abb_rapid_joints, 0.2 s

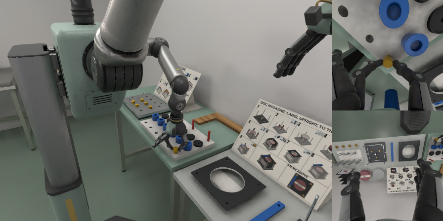R joints -3 145 -3 88 -84 55 2, 402 -539 498, 0 0 -100, 0 100 0, 126, tips 0 -75 145, 23 74 147, 0 74 147, -23 74 147. L joints 86 -3 -113 100 -68 -8 -32, 367 -71 31, 0 0 -100, 71 -70 0, 19, tips 0 20 145, 23 -99 132, 0 -17 146, -23 -99 132. Torso joints 847. Base. Camera -68 -729 622, 45 77 -45, 87 -50 1
T_ROB_R: MoveAbsJ [-3.1,144.8,-3.1,88.4,-83.7,54.8,1.7], vmax, fine, tool0;
T_ROB_R: g_MoveTo 126.1;
T_ROB_R: Set_thumb [0.0,-75.3,145.1];
T_ROB_R: Set_index [23.0,73.6,146.7];
T_ROB_R: Set_middle [0.0,73.6,146.7];
T_ROB_R: Set_ring [-23.0,73.6,146.7];
T_ROB_L: MoveAbsJ [85.8,-3.4,-113.5,99.7,-67.6,-8.1,-32.5], vmax, fine, tool0;
T_ROB_L: g_MoveTo 18.6;
T_ROB_L: Set_thumb [0.0,19.7,144.6];
T_ROB_L: Set_index [23.0,-98.8,132.2];
T_ROB_L: Set_middle [0.0,-16.6,145.9];
T_ROB_L: Set_ring [-23.0,-99.0,132.4];
Set_torso [846.6];
Set_base [0.0,0.0,0.0];

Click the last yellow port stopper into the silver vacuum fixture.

T_ROB_R: MoveAbsJ [-3.0,144.8,-3.0,88.5,-83.7,54.8,1.8], vmax, fine, tool0;
T_ROB_L: MoveAbsJ [88.4,-0.6,-111.5,104.0,-69.4,-6.8,-31.1], vmax, fine, tool0;
T_ROB_L: g_MoveTo 3.6;
T_ROB_L: Set_thumb [0.0,5.6,138.8];
T_ROB_L: Set_index [23.0,-93.0,137.1];
T_ROB_L: Set_middle [0.0,3.3,137.9];
T_ROB_L: Set_ring [-23.0,-92.6,137.3];
Set_base [0.0,0.2,0.0];
